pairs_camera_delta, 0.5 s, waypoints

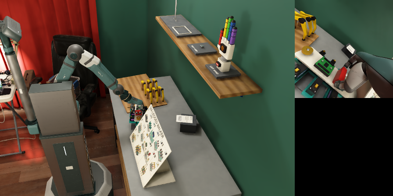R -63 96 1819, 7 81 59, 100 -5 -5, 25, tips 16 19 124, 17 73 125, 6 45 63. Base. Camera 1258, 0 -81 -58

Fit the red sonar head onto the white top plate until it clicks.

position x=+1 y=+12 z=+9 rotation rx=-0.3 ry=-0.1 rz=+0.3 grip=-15 thumb thumb_x=+3 thumb_y=+38 thumb_z=-14 index index_x=+4 index_y=-38 index_z=-15 middle middle_x=+0 middle_y=-1 middle_z=+1 | base forward=+0 left=+0 turn_left=+0.0
